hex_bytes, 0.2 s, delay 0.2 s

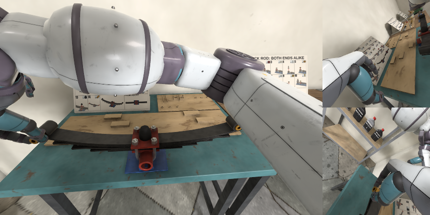R -337 236 238, 9 95 31, -100 9 2, 5, tips 21 39 153, 24 74 155, 9 55 79. L -529 202 404, 19 97 18, -69 26 -68, 57, tips 21 -19 153, 30 -97 155, 6 -96 155. Base. Head -4 31. Camera 388, 0 52 86, 100 0 0

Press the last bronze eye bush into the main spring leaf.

7F8800803800800800FFF800800800800800800800800800800800800800800800861800800800800800800800800800800800800800800
